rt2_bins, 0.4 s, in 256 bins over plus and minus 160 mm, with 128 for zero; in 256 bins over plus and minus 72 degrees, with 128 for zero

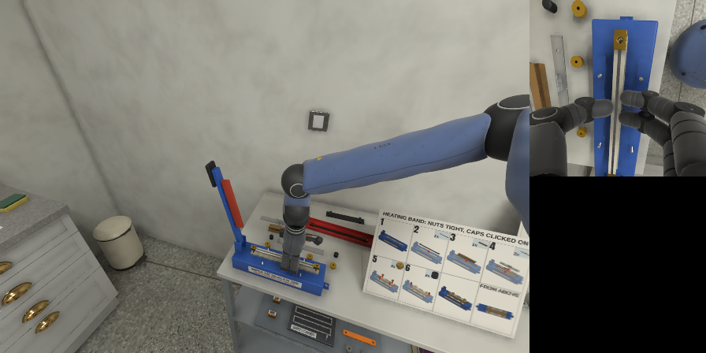R 662 -5 90, 11 -2 -99, -98 19 -11, 7, tips 0 -17 158, 15 12 160, -15 12 160. Camera 146 11 767, 83 14 -54, 16 -99 0

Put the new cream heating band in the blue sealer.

0 128 128 124 128 128 128 255 128 128 128 128 128 128 128 128 128
